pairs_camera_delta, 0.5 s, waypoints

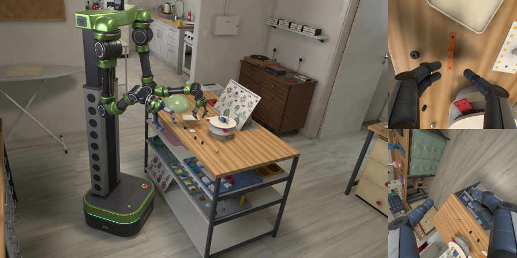R -141 -23 1663, 49 86 12, -80 39 46, 72, tips 0 -45 145, 12 44 147, -12 44 147. L 42 -93 2344, -14 89 44, 86 -11 50, 42, tips 0 30 145, 12 -29 146, -12 -29 146. Base. Camera 1093, 9 -88 -47

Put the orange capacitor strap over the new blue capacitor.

R: position x=+0 y=+0 z=+0 grip=+1 thumb thumb_x=+0 thumb_y=+0 thumb_z=+0 index index_x=+0 index_y=+0 index_z=+0 middle middle_x=+0 middle_y=+0 middle_z=+0 | L: position x=-17 y=+32 z=+27 rotation rx=+0.0 ry=+0.4 rz=+0.3 grip=+1 thumb thumb_x=+0 thumb_y=+0 thumb_z=+0 index index_x=+0 index_y=+0 index_z=+0 middle middle_x=+0 middle_y=+0 middle_z=+0 | base forward=+0 left=+0 turn_left=+0.0
